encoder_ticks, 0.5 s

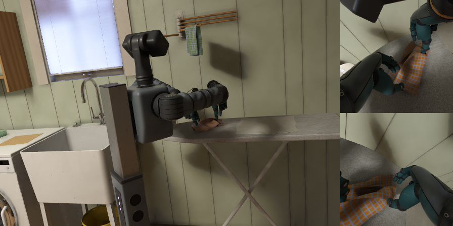R joints 88 -6 -88 56 -110 54 -153, 549 164 938, 4 3 -100, 76 64 5, 50, tips 15 15 124, 24 79 125, 6 80 125, -10 40 66, -21 39 60. L joints 111 54 -120 139 49 -87 144, 412 182 932, 25 -23 -94, -66 -75 0, 36, tips 15 -22 125, 24 -72 125, 6 -72 125, -10 -41 66, -21 -39 60. Torso joints 693. Camera -455 -1115 1357, 47 86 -22, 86 -50 -12
3053,1981,1045,2682,796,2660,309,50,15,15,124,24,79,125,6,80,125,-10,40,66,-21,39,60,3313,2664,687,3632,2608,1054,3689,36,15,-22,125,24,-72,125,6,-72,125,-10,-41,66,-21,-39,60,693

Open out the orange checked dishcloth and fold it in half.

3026,1979,1028,2678,775,2633,319,50,15,15,124,23,78,125,6,80,125,-11,40,66,-21,39,59,3269,2658,667,3626,2551,1062,3714,36,15,-21,125,24,-72,125,6,-72,125,-10,-41,65,-21,-39,60,693
